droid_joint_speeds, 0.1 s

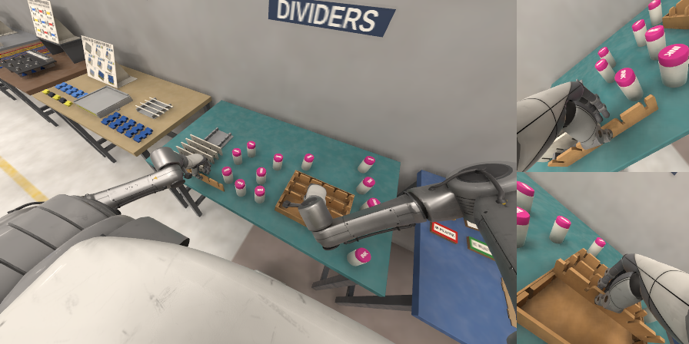R joints 73 28 -121 118 12 -87 136, 510 -25 83, 16 -2 -99, 99 -3 17, 1, tips 17 43 134, 25 61 135, 6 60 133, -11 44 71. L joints -16 59 -15 118 31 -46 31, 451 466 69, 0 0 -100, -100 9 0, 22, tips 15 -32 134, 26 -69 135, 7 -69 135, -11 -43 71. Torso joints 906. Base. Camera 121 33 736, 54 24 -80, 41 -91 0

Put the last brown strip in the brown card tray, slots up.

[0.05, 0.13, 0.21, -0.17, 0.59, 0.66, -0.36, 1.00, 0.000, 0.000, 0.000, 0.000, 0.000, 0.000, 0.000, 0.000, 0.000, 0.000, 0.000, 0.000, 0.01, -0.05, -0.03, -0.08, -0.03, 0.05, -0.04, 0.79, 0.000, 0.000, 0.000, 0.000, 0.000, 0.000, 0.000, 0.000, 0.000, 0.000, 0.000, 0.000, 0.001, 0.000, 0.000, 0.00]
